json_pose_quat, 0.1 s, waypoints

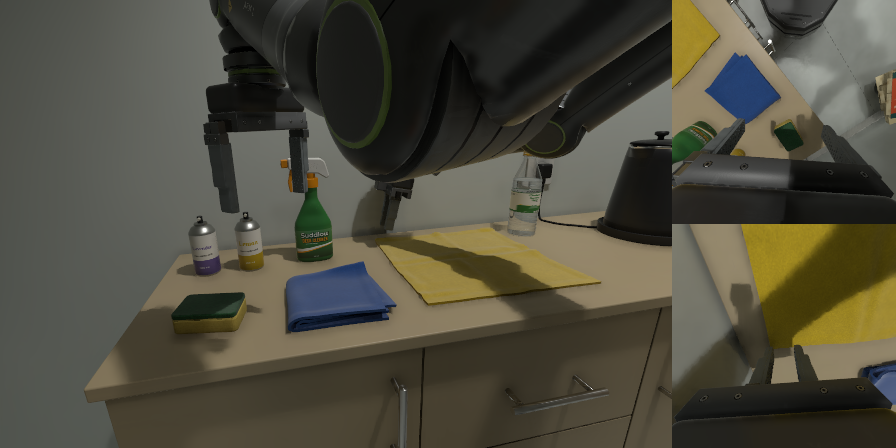R 633 -450 55, 15 14 -98, -67 75 0, 28. L 598 -43 210, 0 0 -100, 0 100 0, 110. Camera 299 244 286, 55 -79 -29, -83 -56 -4
{"right": {"position": [0.633, -0.450, 0.055], "rotation": [0.095, -0.355, 0.929, 0.039], "gripper": 0.028}, "left": {"position": [0.598, -0.043, 0.210], "rotation": [0.001, 0.002, -1.000, -0.001], "gripper": 0.110}}

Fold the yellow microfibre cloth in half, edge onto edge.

{"right": {"position": [0.640, -0.453, 0.021], "rotation": [0.114, -0.360, 0.925, 0.047]}, "left": {"position": [0.598, -0.042, 0.210], "rotation": [0.001, 0.002, -1.000, 0.000]}}
